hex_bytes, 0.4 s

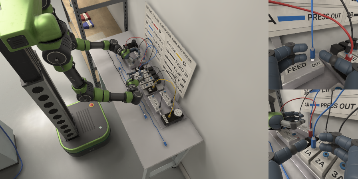R 33 1210 935, 36 7 93, 93 -9 -35, 22, tips 0 -20 130, 12 19 131, -12 19 131. L 53 1211 1100, 100 8 -6, -6 10 -99, 22, tips 0 20 130, 12 -19 130, -12 -19 130. Base. Camera 2105, 0 84 54, 100 0 0

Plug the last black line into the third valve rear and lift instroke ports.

95981F7EC800800800D4A80080080080080080080080080095C7DE7DF800800800D41800800800800800800800800800800800800
